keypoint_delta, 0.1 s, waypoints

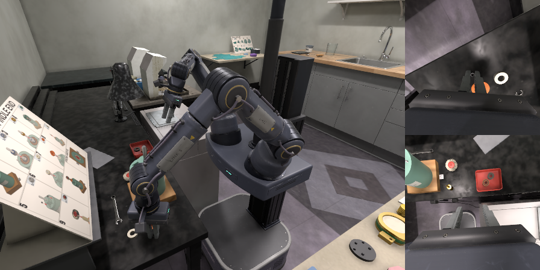R -170 413 889, -33 93 -18, -47 0 88, 48. L -156 593 419, 0 100 0, -100 0 5, 9. Base. Camera 1366, 0 49 87, 100 0 0

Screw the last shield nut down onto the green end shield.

R501500501497499499498499499 L496469505509500498491499499 B500499500
